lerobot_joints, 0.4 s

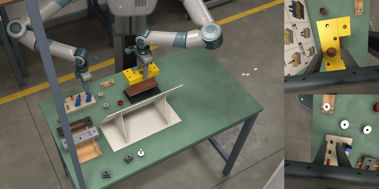R joints 55 60 -93 129 -125 77 -39, 387 -292 64, 0 -1 -100, 92 39 0, 29. L joints 83 18 -110 130 70 -78 -131, 380 33 160, 1 0 -100, -92 -39 -1, 56. Torso joints 898. Base. Camera 1651 -117 1506, -64 8 -77, 10 100 2
{"right_j1.pos": 55.2, "right_j2.pos": 59.7, "right_j3.pos": -93.1, "right_j4.pos": 129.1, "right_j5.pos": -125.5, "right_j6.pos": 76.8, "right_j7.pos": -38.9, "right_grip.pos": 23, "left_j1.pos": 83.4, "left_j2.pos": 18.1, "left_j3.pos": -110.1, "left_j4.pos": 130.2, "left_j5.pos": 69.5, "left_j6.pos": -77.7, "left_j7.pos": -131.3, "left_grip.pos": 44, "t1.pos": 897.6, "forward.pos": 0.0, "left.pos": 0.0, "turn_left.pos": 0.0}

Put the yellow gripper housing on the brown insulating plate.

{"right_j1.pos": 55.1, "right_j2.pos": 59.7, "right_j3.pos": -93.1, "right_j4.pos": 129.1, "right_j5.pos": -125.5, "right_j6.pos": 76.7, "right_j7.pos": -38.9, "right_grip.pos": 23, "left_j1.pos": 82.3, "left_j2.pos": 17.3, "left_j3.pos": -111.2, "left_j4.pos": 129.1, "left_j5.pos": 68.2, "left_j6.pos": -77.9, "left_j7.pos": -131.0, "left_grip.pos": 36, "t1.pos": 898.0, "forward.pos": 0.0, "left.pos": 0.0, "turn_left.pos": 0.0}
